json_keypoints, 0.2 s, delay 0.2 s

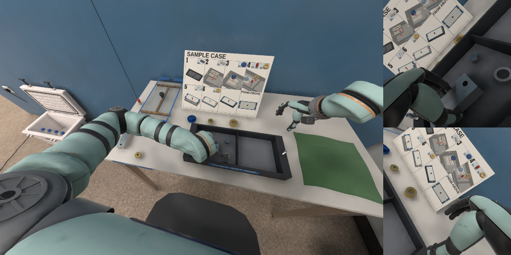R 491 -234 1024, 0 0 -100, 94 33 0, 62, tips 13 2 105, 18 76 105, 4 76 105. L 386 29 896, 1 -3 -100, -100 -4 -1, 32, tips 13 -16 104, 18 -60 105, 3 -61 105. Base. Head 14 49. Camera 114 18 1399, 57 16 -80, 24 -97 -2
{"right": {"points": [490.9, -233.6, 1143.6, 452.2, -247.1, 1023.6, 529.2, -220.2, 1023.5], "thumb": [12.6, 2.3, 104.6], "index": [17.6, 76.5, 105.4], "middle": [3.6, 76.4, 105.2]}, "left": {"points": [385.2, 32.4, 1015.6, 360.4, 27.8, 895.5, 412.3, 29.7, 895.9], "thumb": [12.8, -15.8, 104.3], "index": [18.0, -60.2, 105.4], "middle": [3.3, -60.5, 105.2]}, "base": [0.0, 0.0, 0.000], "head": [0.249, 0.849]}

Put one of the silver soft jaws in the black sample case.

{"right": {"points": [490.8, -233.5, 1143.6, 451.9, -247.1, 1023.7, 529.2, -220.0, 1023.6], "thumb": [12.8, 2.4, 104.4], "index": [17.6, 76.5, 105.8], "middle": [3.5, 76.7, 105.2]}, "left": {"points": [385.0, 33.3, 1008.5, 367.6, 29.0, 888.3, 404.9, 30.3, 888.7], "thumb": [13.1, -24.6, 102.8], "index": [17.8, -54.7, 104.4], "middle": [3.4, -57.1, 104.2]}}
